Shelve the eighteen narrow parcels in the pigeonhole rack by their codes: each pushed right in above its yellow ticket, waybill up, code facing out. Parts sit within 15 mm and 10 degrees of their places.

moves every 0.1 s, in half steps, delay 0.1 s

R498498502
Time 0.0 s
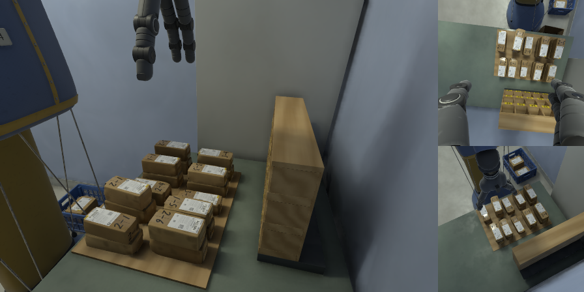C528 R476515362500600500518500598152t500408677i515590678m485590678e407422279

B495500500
B483500500
B468500500
B454500500
B446500500
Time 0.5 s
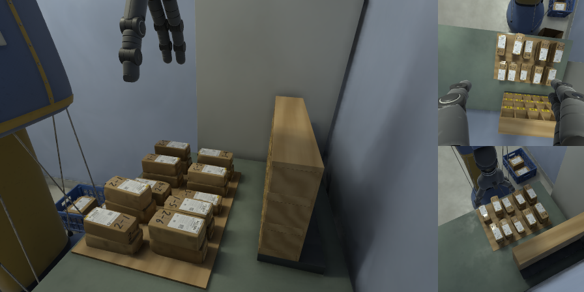C528 R468515363500600501518499598152t500408677i515590678m485590678e399422279

R493494505 B445500500
B449500500
B459500500
B474500500
hold
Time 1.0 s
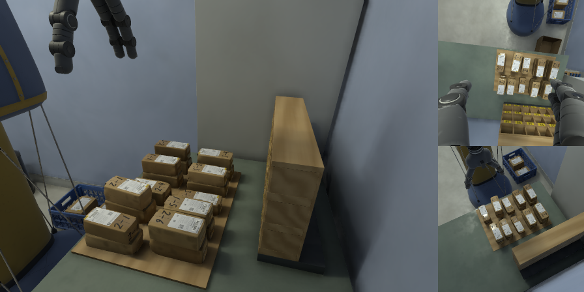C528 R442514368500600500518499598152t500408677i515590678m485590678e375422284

hold
hold
hold
hold
hold
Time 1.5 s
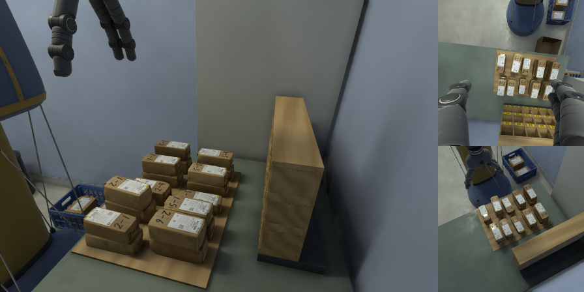C528 R443515368500600501518499598152t500408677i515590678m485590678e372422285

hold
hold
R500498502
R498490502
R496478503e499486496
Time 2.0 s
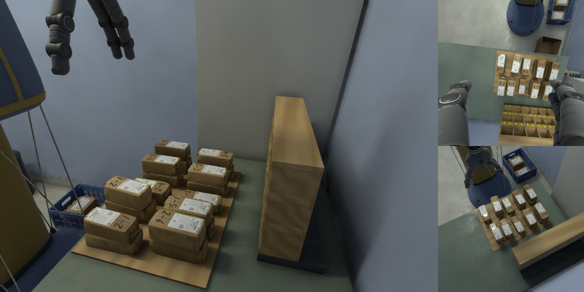C528 R442515368500600501518499598152t500408677i515590678m485590678e372422285

R497464505e501470496
R497450505e501458496
R497444505e498456498
R498446502e497458496
R498450502e499460496
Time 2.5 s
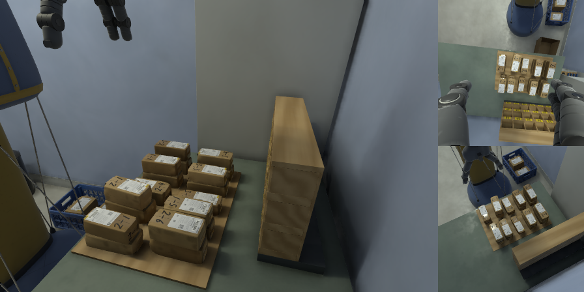C528 R442504368500600501518499598152t500408677i515590678m485590678e372413285

R498454502e501462496
R498454502e499460496
R497454505e499460496
R497452505e499460496
R497454505e501462496
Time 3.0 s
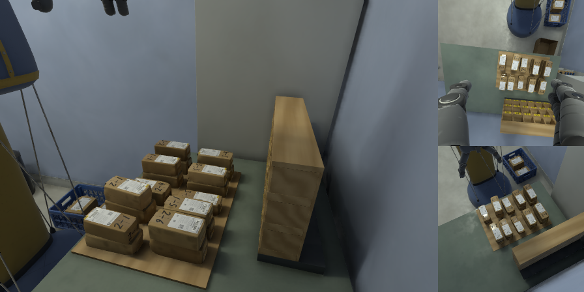C528 R442492368500600501518499598152t500408677i515590678m485590678e372402285

R498458502e501462496
R498468502e503468493
R498482502e501482496
Re501498496
hold
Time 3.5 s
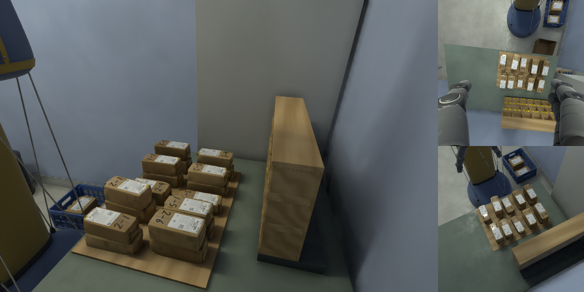C528 R442485368500600501518499598152t500408677i515590678m485590678e372392285

hold
R498514511499500496500t500501500i500499500m500499500e496494501
R500534520499500492500t500506502i500496501m500496501e494482509
R502558530497500486500t500503500i500497500m500497500e493470520
R505574536497500482500t500508500i500492500m500492500e499466529
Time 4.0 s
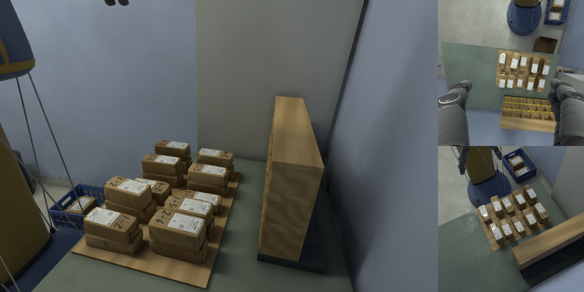C528 R442490370503600500518500598152t500411678i515588679m485588679e372390286

R503584540497500482500t500505500i500499500m500499500e517488523
R505584540499500482500t500508503i500494502m500494502e531518513
R505588538499500482500t500503499i500496499m500496499e542538506
R505586536498500480500t500507498i500490499m500490499e547542510
R503588538498500480500t500506497i500492498m500492498e552544517
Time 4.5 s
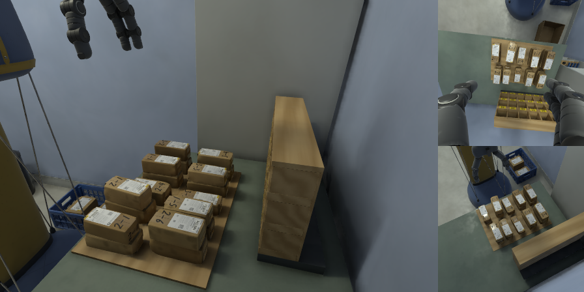C528 R445512379518598496518500598137t500420678i515579679m485579679e378388293

R504588542498500480500t500507499i500490499m500490499e557546524
R504586542498500480500t500506500i500489500m500489500e560550529
R503582540496498480500t500507500i500488500m500488500e559552534
R502570532497498484500t500507500i500495500m500495500e550546529
R500552524500500488500t500507500i500496500m500496500e537538522
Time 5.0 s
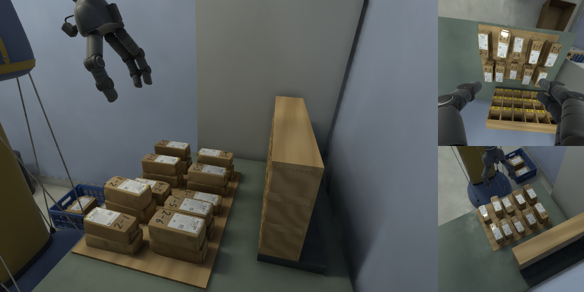C528 R446535388533594494518500598110t500431677i515563678m485563678e394398303

R499524514t500498500i500497500m500497500
R497508507t500506501i500490500m500490500
Rt500503500i500499500m500499500
Rt500506500i500498500m500498500
Rt500501499i500504500m500504500
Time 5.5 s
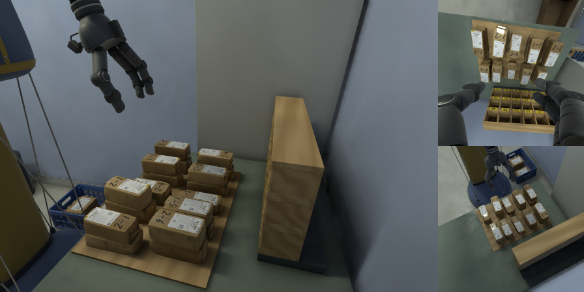C528 R447540390537593494518499598098t500437677i515557678m485557678e399403306

hold
R497496505
R495496507
hold
hold
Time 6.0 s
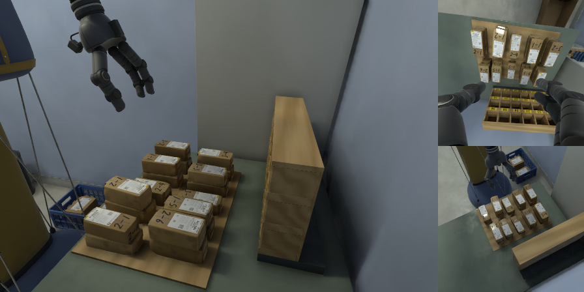C528 R447540391537593494518499598100t500438676i515560678m485560678e399403306

hold
R495508515499500496500t500502500i500499500m500499500
R491522530499500492500t500504500i500497500m500497500
R488540547496500489500t500508500i500495500m500495500
R485552560495500485500t500503500i500497500m500497500
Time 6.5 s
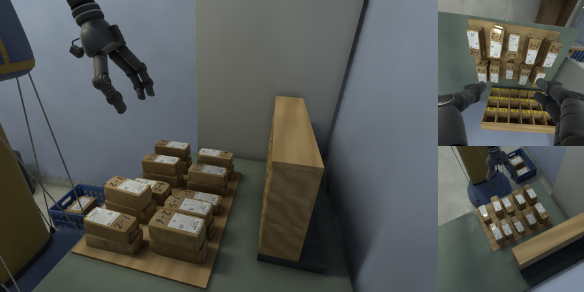C528 R446543394540591493518499598096t500440676i515559678m485559678e402404310

R484558566497500482500t500502500i500496500m500496500e567538597
R482558566497500482500t500499500i500498500m500498500
R482556564497500482500t500508500i500492500m500492500
R481556563497500482500t500503500i500495500m500495500
R485546552497500486500t500504500i500497500m500497500
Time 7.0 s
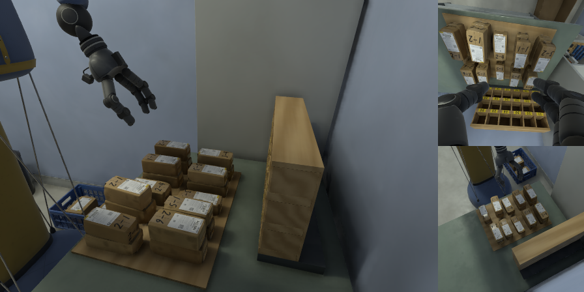C528 R443558410553584491518500598083t500446676i515552678m485552678e419413337

R487534539498498490500t500511499i500491499m500491499
R492516522t500501500i500499500m500499500e514516542
R496504509499500496500i500501500m500501500e505506515
R498496502e500502498
Re500506490
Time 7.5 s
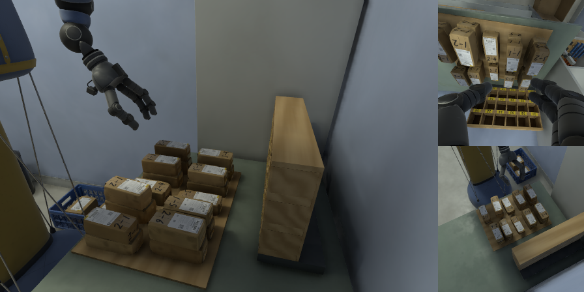C528 R441565417558581490518499598077t500450676i515549678m485549678e426420356

hold
hold
R497510517
R498522533500500498500t500501500i500499500m500499500
R496536554499500496500
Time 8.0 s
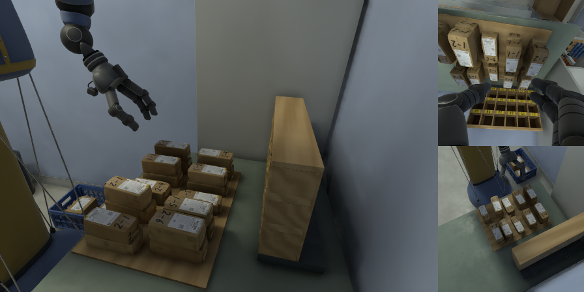C528 R441566418559580490518499598079t500449676i515550678m485550678e426421357

R494542566499500494500e520546598
R491548571499500492500t500504500i500497500m500497500
R492548569499500492500t500501500i500499500m500499500
R492540556499500494500t500504500i500497500m500497500
R495528540499500496500t500499500i500500501m500500501
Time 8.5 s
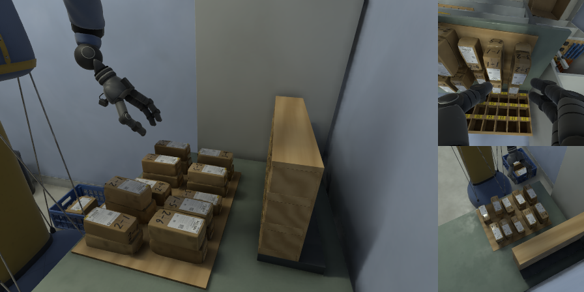C528 R440578435563577489518499598074t500451676i515548678m485548678e431433381

R496512521i500500501m500500501
Ri500501500m500501500
hold
hold
hold
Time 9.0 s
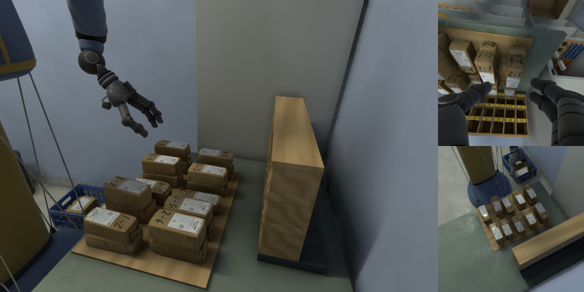C528 R440581438564576489518499598075t500451676i515548678m485548678e432437388

hold
hold
R498500500
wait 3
R503506504t500502500i500498500m500498500
R507516507500504500500t500507500i500495500m500495500
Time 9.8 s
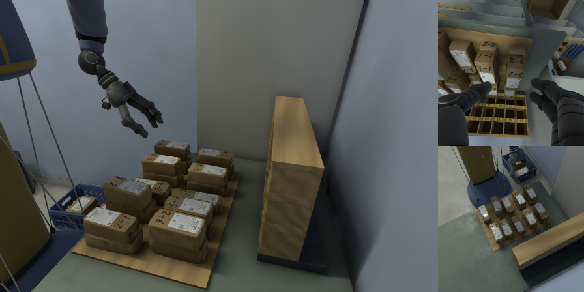C528 R440581438564576489518499598075t500451676i515548678m485548678e432438388

R516530509498506500500t500502500i500498500m500498500e504528509
R521538512498506500500t500509499i500492499m500492499e504534511
R521542512500506500500t500501500i500498500m500498500e505538505
R516540509t500507499i500495499m500495499
R513534504500502500500t500498500i500501500m500501500
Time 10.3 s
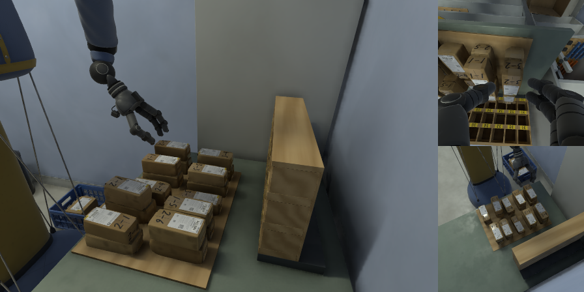C528 R445590440563577486523500597062t500458676i515542678m485542678e432445391

R508532500
R506530499t500497501
R506530499
R504526499
R502518500
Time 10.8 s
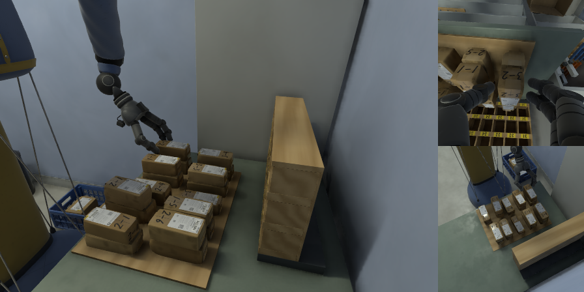C528 R447599440562577485523500597064t500456676i515543678m485543678e433453390

R500508502
hold
hold
hold
Rt500508500i500492500m500492500
R498498500t500512500i500488500m500488500
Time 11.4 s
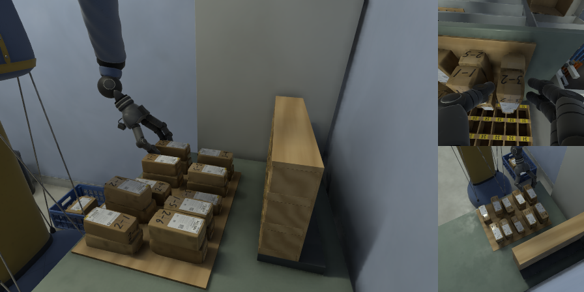C528 R448601440562577485523500597064t500456677i515543678m485543678e433455390

Rt500512500
Rt500503499i500498500m500498500
Rt500506498i500496499m500497499
Rt500513496i500491498m500491498
Rt500517495i500488497m500488497
hold
Rt500517495i500486497m500486497
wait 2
R498492502e500494500
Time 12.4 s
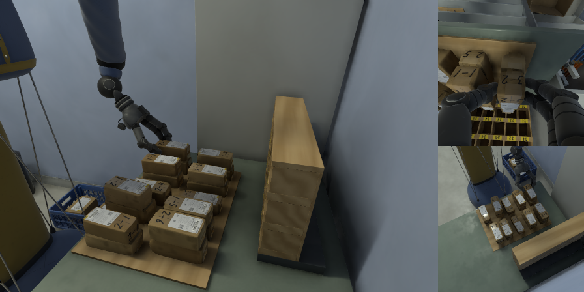C528 R448601440562577485523500597045t500466676i515534678m485534678e433455390

R498482502e500486500
R500470502e499476494
R502460500e498468490
R508452499
R516442499
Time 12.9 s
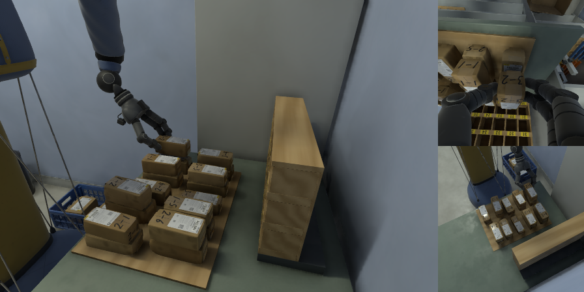C528 R448595439562577485523500597045t500466676i515534678m485534678e433450390

R533442500
R546444497
R560444497e495454452
R570442495e493454450
R575442496500498498500e491456451
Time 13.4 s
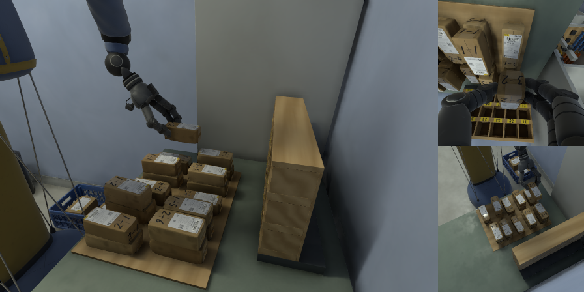C528 R460581438562577485523500597045t500466676i515534678m485534678e432438381

R575444496e491462451
R577446496e491466453
R577450496e492472457
R578456492e494480458
R581464489502498500500e495488460
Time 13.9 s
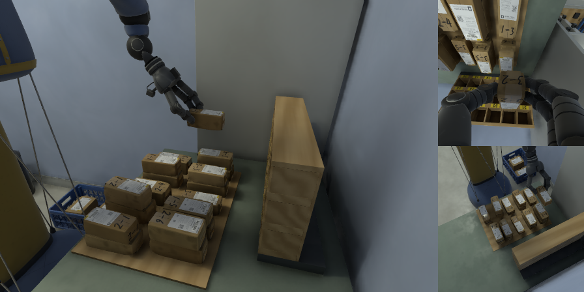C528 R480568437563577485522500597045t500466676i515534678m485534678e430428371

R585474486e496496466
R586482484e499506472
R579486485e500510480
R565490486e501512486
R545494490500500498500
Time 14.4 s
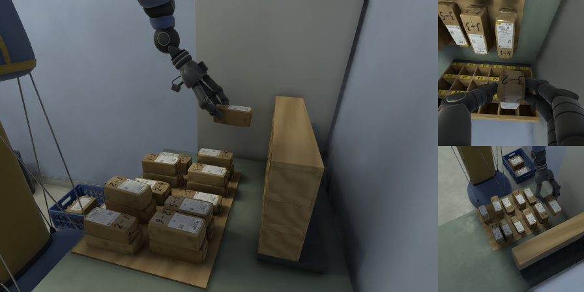C528 R502563433562577486522500598045t500466676i515534678m485534678e429426364

R529492494
R512496500
hold
hold
hold
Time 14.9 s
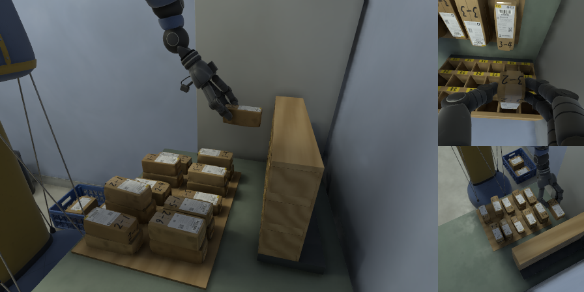C528 R508563431563577486522500598045t500466676i515534678m485534678e429427362

hold
R506498501
R516496499502498498500
R528496495
R535498491502498498500
R537498493502498498500e504530479
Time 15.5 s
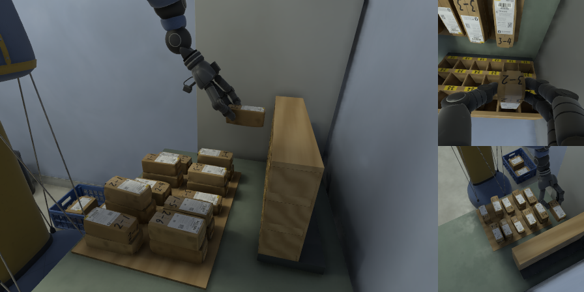C528 R511563430563576487521499598045t500466676i515534678m485534678e429428361

R537498493e507542470
R539498491e506538477
R539498491
R537500493
R537496493
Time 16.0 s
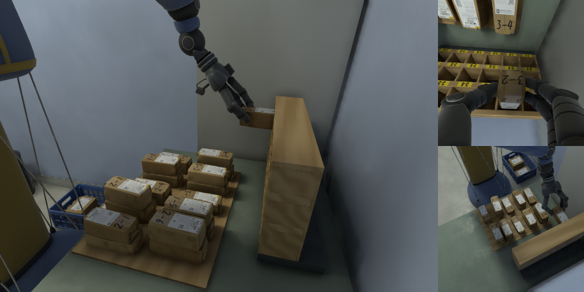C528 R522563428564576488520498598045t500466676i515534678m485534678e430434356

R535498493
R533498494e503514506
R528500495e503512507
R522500498e503512507
R516500499
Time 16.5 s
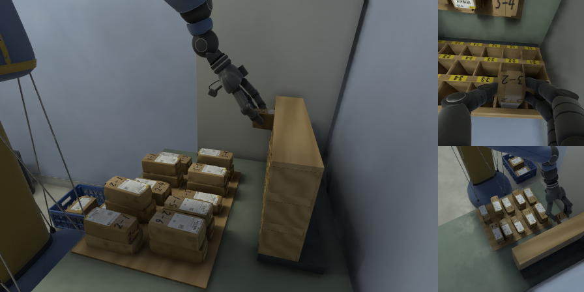C528 R531564425564576488520498598045t500466676i515534678m485534678e430437357

R510500500
R506498501
hold
hold
hold
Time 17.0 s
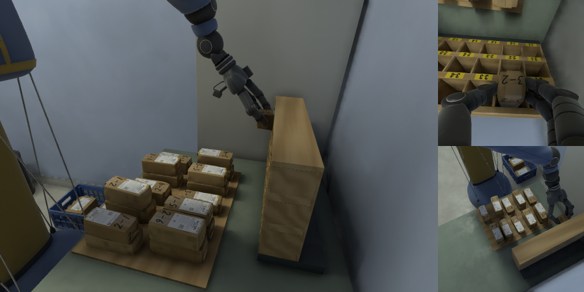C528 R534564425564576488520498598045t500466676i515534678m485534678e430438357

Rt500508498i500493498m500493498
Rt500501500i500499500m500499500
Rt500498500i500502500m500502500
Rt500497500i500503500m500503500
Rt500497500i500504500m500504500
hold
Rt500498500i500501500m500501500
Rt500498500
R493496503
R483498505m500501500
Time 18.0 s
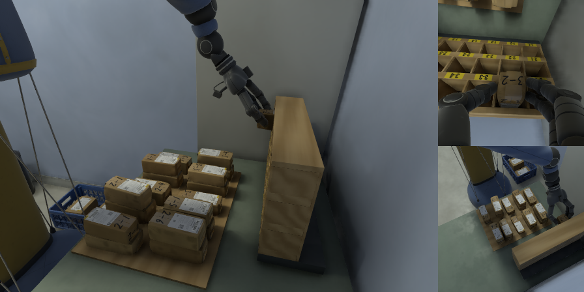C528 R534564425564576488520498598054t500462676i515539678m485539678e430438357

R469498510t500499500
R457498512
R455498510t500504500i500495500m500495500e500496498
R460502505m500495500e500498498
R471506497t500511500i500488500m500488500e499504494
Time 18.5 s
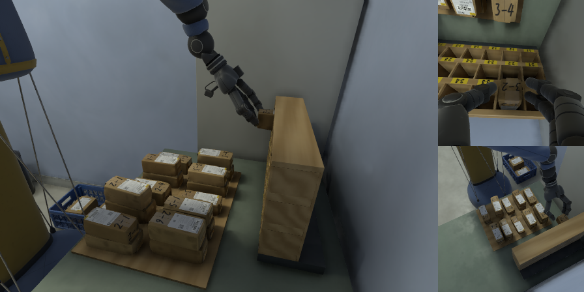C528 R527564426564576489520498598055t500461676i515538678m485539678e430436356

R482510489t500511500i500488500m500488500e500510490
R493508485t500511500i500488500m500488500
R500508488t500511500i500488500m500502500
R504506491t500504501i500498500m500499500
R513500493t500501499i500499499m500495498
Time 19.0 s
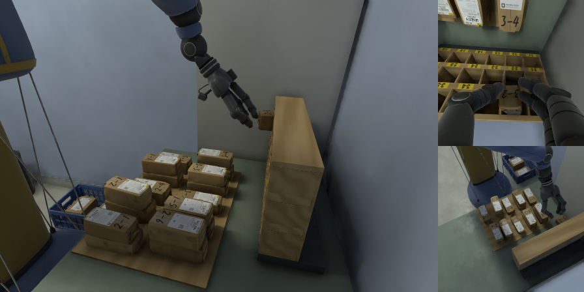C528 R523567424564576488520498598026t500476676i515522678m485527679e430436353

R516498497t500505497i500497498m500488497
R516498497t500511494i500491496m500483495
R511498496t500512495m500482495
Rt500507497i500494498
hold
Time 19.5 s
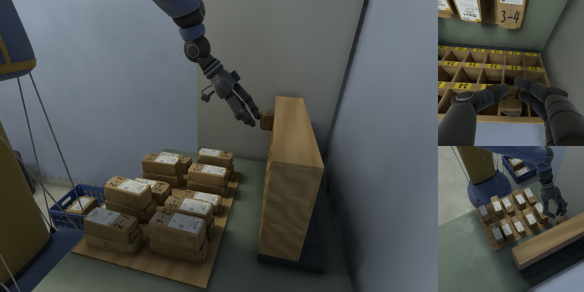C528 R525567424564576489519498598012t500487672i515514675m485527677e430438353

Rm500485496
hold
hold
hold
hold
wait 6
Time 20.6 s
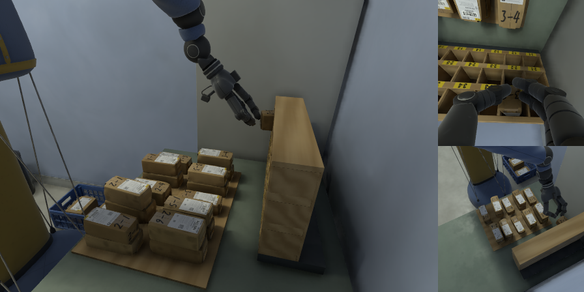C528 R525567424564576490518498598008t500489671i515512674m485527677e430438353

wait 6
R503496493
R498496498t500497502i500502501m500487497
R489496504t500494503i500505502m500490498
R481496508t500488504i500511503m500495499
R478496510t500482504i500517503m500503500e502500512
R482496512t500485503m500507501
R490496510t500490502
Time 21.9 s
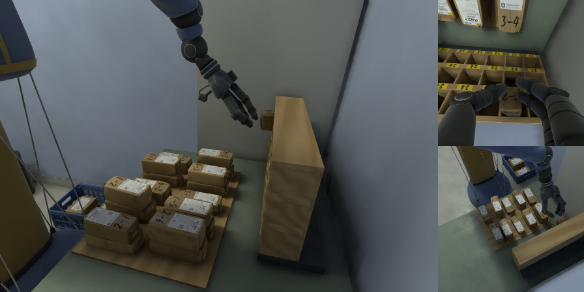C528 R523567424564576489520498598022t500478675i515521677m485523677e430437353

hold
Rm500502500
hold
Rt500496500i500505500m500505500
R502494502t500494500i500506500m500506500
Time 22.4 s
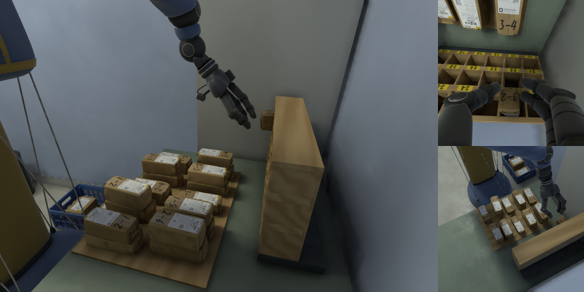C528 R522567425564576488520498598039t500468677i515530678m485530678e430437354

R508490500498502502500t500496500i500504500m500504500
R511488502t500492500i500508500m500508500
R511490502496502503500i500507500
R516492499
R522494498
